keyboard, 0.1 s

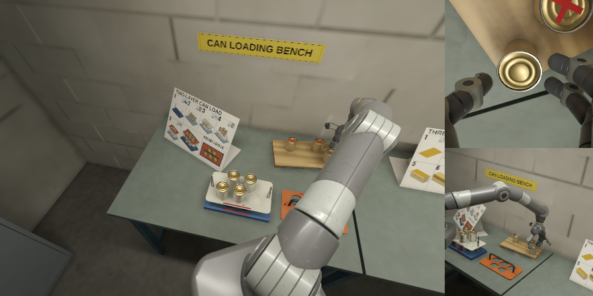R 561 824 666, -1 100 0, 59 0 81, 63, tips 0 -44 176, 30 42 178, 0 42 178, -30 122 159. Base. Camera 927, 0 76 65, 100 0 0

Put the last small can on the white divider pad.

> f4 x7 thumb 0 -2 0
